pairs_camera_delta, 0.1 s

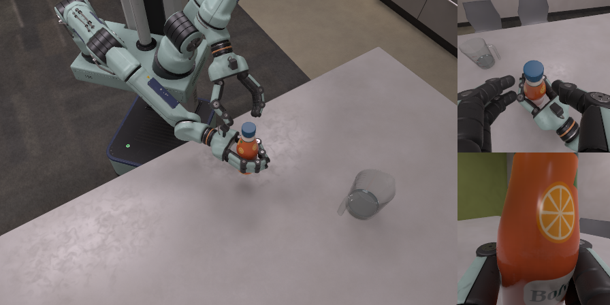R 108 26 1116, 88 40 -26, -48 73 -50, 0, tips 0 -5 173, 15 7 175, -15 6 175. L 39 -110 1040, 30 94 17, -91 34 -23, 62, tips 0 43 177, 15 -42 178, -15 -42 178. Camera 1085, 0 -56 -83

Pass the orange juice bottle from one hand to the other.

R: position x=+0 y=-1 z=-1 rotation rx=+0.2 ry=-0.4 rz=+0.2 thumb thumb_x=+0 thumb_y=+15 thumb_z=-7 index index_x=+0 index_y=-8 index_z=-3 middle middle_x=+0 middle_y=-12 middle_z=-5 | L: position x=+6 y=+20 z=+3 rotation rx=+0.5 ry=+0.0 rz=+0.0 grip=-8 thumb thumb_x=+0 thumb_y=-4 thumb_z=+0 index index_x=+0 index_y=+5 index_z=+0 middle middle_x=+0 middle_y=+5 middle_z=+0
